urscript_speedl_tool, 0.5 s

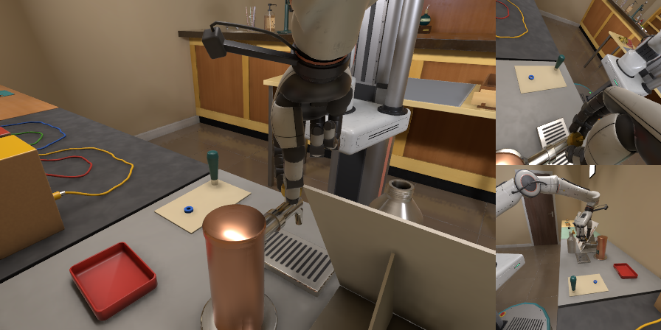R 63 245 419, 1 99 -15, 4 14 99, 21, tips 22 44 177, 34 87 178, 9 88 177, -14 58 84, -30 58 76. Base. Camera 415, -1 45 89, 100 2 0

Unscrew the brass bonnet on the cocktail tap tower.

speedl(in_tool([0.003, -0.001, -0.002, 0.00, -0.31, -2.17]), a=5)
rq_move(243)
set_thumb([0.000, 0.000, 0.000])
set_index([0.000, 0.000, 0.000])
set_middle([0.000, 0.000, 0.000])
set_ring([-0.001, 0.005, -0.008])
set_little([-0.001, 0.003, -0.005])
set_base([0.000, 0.000, 0.000])
